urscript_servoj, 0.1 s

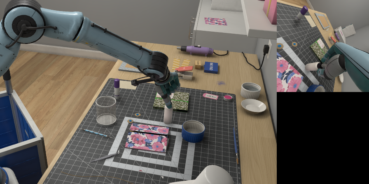R joints -73 18 13 89 49 40 -113, 369 730 106, 20 29 -93, -82 57 0, 16, tips 18 32 148, 18 80 150, 7 52 88, -12 48 79, -26 47 71. Camera 1239 8 814, -72 47 -51, 54 84 3
servoj([-1.2782, 0.3176, 0.2272, 1.5536, 0.8625, 0.6928, -1.9704])
rq_move(220)
set_thumb([0.018, 0.032, 0.148])
set_index([0.018, 0.080, 0.150])
set_middle([0.007, 0.052, 0.088])
set_ring([-0.012, 0.048, 0.079])
set_little([-0.026, 0.047, 0.071])

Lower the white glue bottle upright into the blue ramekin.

servoj([-1.2779, 0.3206, 0.2319, 1.5529, 0.8704, 0.6870, -1.9816])
rq_move(235)
set_thumb([0.018, 0.037, 0.148])
set_index([0.018, 0.073, 0.150])
set_little([-0.025, 0.047, 0.071])
